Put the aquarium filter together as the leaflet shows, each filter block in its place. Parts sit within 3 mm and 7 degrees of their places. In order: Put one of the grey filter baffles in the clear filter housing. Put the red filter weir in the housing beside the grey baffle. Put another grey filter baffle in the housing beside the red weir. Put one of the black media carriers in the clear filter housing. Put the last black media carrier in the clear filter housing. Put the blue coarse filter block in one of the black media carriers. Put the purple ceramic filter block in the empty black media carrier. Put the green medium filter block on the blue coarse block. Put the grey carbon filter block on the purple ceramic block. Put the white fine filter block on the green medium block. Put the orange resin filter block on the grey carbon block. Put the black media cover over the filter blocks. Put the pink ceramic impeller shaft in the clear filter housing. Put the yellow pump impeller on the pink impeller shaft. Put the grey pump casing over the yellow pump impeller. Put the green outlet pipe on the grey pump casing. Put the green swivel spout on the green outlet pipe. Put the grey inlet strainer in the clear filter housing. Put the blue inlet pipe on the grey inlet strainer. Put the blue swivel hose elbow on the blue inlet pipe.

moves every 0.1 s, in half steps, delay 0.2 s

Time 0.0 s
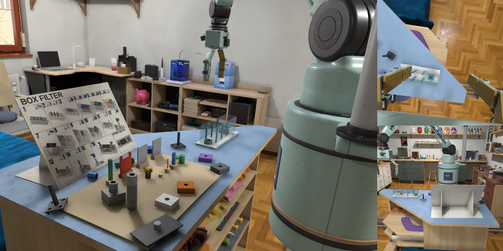C516 R534546628500600500546500589176e559381545

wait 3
Re501504496
R500498500e503508493
Re502510489
Re502510489
Re504514489
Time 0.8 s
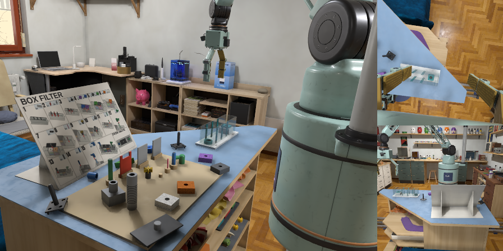C516 R534545628500600500546500589176e559382543

Re504516487
Re504518487
Re503520485
Re505522485
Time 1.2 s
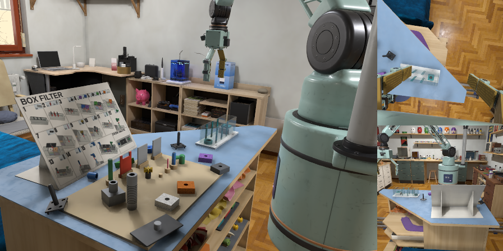C516 R534545628500600500546500589176e560385541

Re505524483
Re505526483
Re505528483
Re505528483
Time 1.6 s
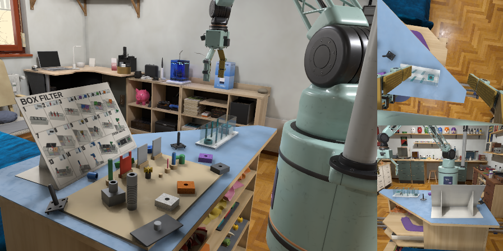C516 R534545628500600500546500589176e561390537

Re505528483
Re505528485
Re503528485
Re503528485
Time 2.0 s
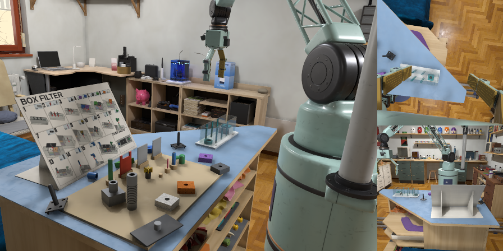C516 R534545628500600500546500589176e562395533

Re503530485
Re503530485
Re504530487
Re504530487
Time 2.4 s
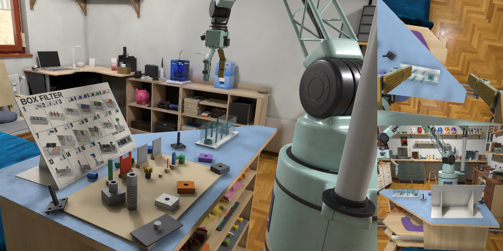C516 R534545628500600500546500589176e563401530

Re504532487
R500502500e504532487
Re502528489
Re503522493
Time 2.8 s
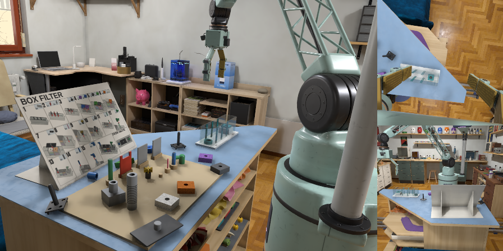C516 R534545628500600500546500589176e564407527

Re501516496
Re501512496
hold
Re500508498
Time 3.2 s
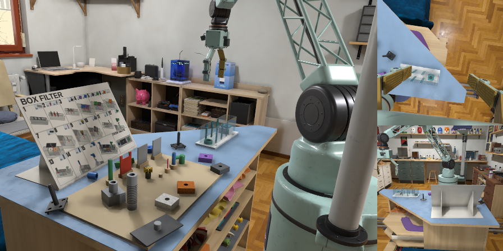C516 R534545628500600500546500589176e564410525

R500502500
hold
hold
hold
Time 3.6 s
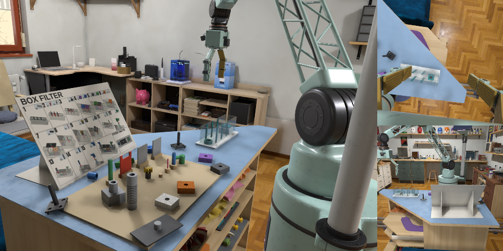C516 R534545628500600500546500589176e564411525

hold
B500498501
B500493505
B500484512
B500475519
B499466525
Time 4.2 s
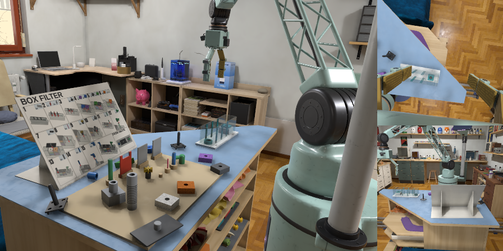C516 R533545630500600500544500590176e564411527

B499459530
B498451536
B496445541
B494439545
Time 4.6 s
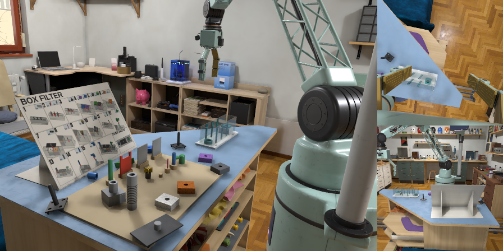C516 R525545637500600501538500592176e563411538

B492435548
B489431550
B486429552
B483428553
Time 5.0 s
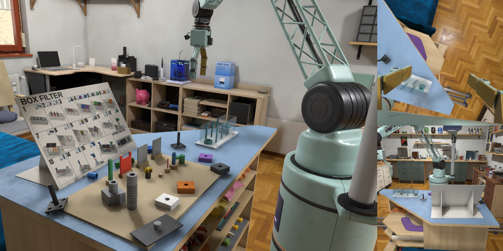C516 R511546647500600500526500597176e562411554

B480429554
B478431553
B476433551
B474437549
